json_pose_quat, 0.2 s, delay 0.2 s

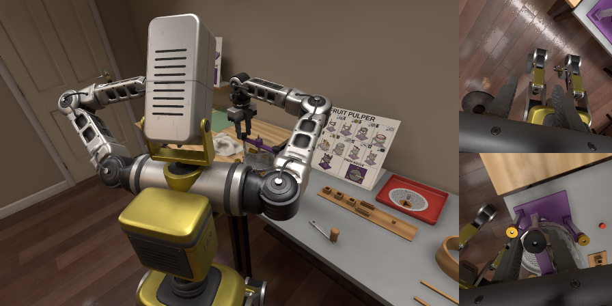R 449 -27 264, 0 0 -100, 82 -57 0, 37. L 246 174 323, 0 0 -100, -4 -100 0, 48. Base. Camera -339 -269 704, 78 31 -54, 31 -95 -10
{"right": {"position": [0.449, -0.027, 0.264], "rotation": [0.001, 0.885, 0.466, 0.002], "gripper": 0.037}, "left": {"position": [0.246, 0.174, 0.323], "rotation": [0.001, 1.000, -0.021, 0.001], "gripper": 0.048}, "base": [0.000, 0.000, 0.000]}

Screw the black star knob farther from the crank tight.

{"right": {"rotation": [0.003, 0.882, 0.472, 0.002], "gripper": 0.000}}
